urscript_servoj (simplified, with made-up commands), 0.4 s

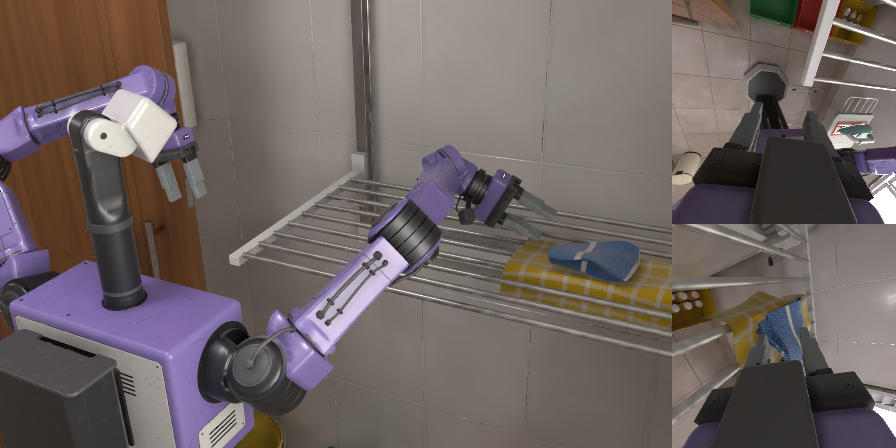R joints 130 28 38 62 -71 -111 49, 652 -474 1219, 17 -87 -46, 0 -47 88, 44. L joints 164 43 53 102 7 -111 84, 383 152 1285, 0 -26 -97, 0 -97 26, 60. Torso joints 766. Camera -668 -828 1847, 78 47 -42, 50 -86 -5
right: servoj([2.2633, 0.4803, 0.6639, 1.0903, -1.2471, -1.9384, 0.8618])
right: rq_move(136)
left: servoj([2.8652, 0.7586, 0.9253, 1.7861, 0.1248, -1.9331, 1.4668])
left: rq_move(92)
set_torso([0.766])

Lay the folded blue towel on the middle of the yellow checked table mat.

right: servoj([2.3151, 0.4909, 0.6023, 1.1952, -1.1760, -2.0821, 0.9923])
right: rq_move(68)
left: servoj([2.8640, 0.7579, 0.9249, 1.7858, 0.1263, -1.9334, 1.4671])
